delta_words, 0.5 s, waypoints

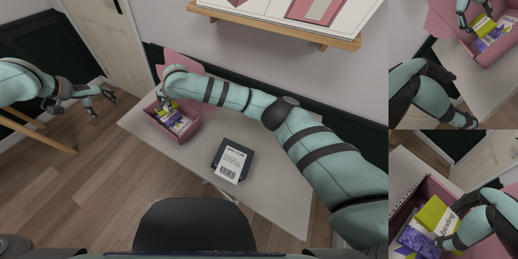R -117 421 361, 1 100 -1, -65 1 76, 46, tips 13 10 105, 18 69 105, 3 69 105. L -325 367 310, 0 100 -1, -58 -1 -82, 70, tips 13 3 104, 17 -78 107, 3 -82 105. Base. Head 0 47. Camera 1276, 0 86 51, 100 0 0

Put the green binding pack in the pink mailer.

R left 2 down 59 away 10 cw 1 close 15t501510499i500493499m500497500 L right 0 close 1t500500500i501496498m500500500 B500500500 E501500
